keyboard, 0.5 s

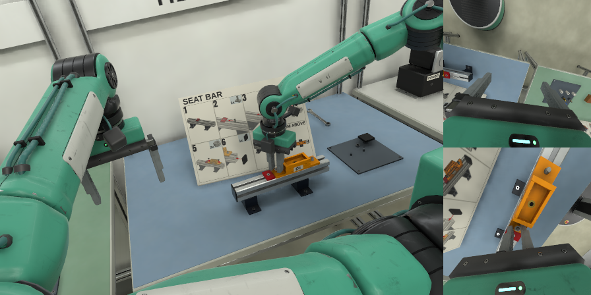R 75 554 726, -1 100 1, 79 1 -61, 16. L -228 342 446, 0 100 0, -93 0 -36, 110. Base. Camera 1520, -8 54 84, 99 15 0

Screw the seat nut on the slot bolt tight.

R> a5 r8 s2 q57
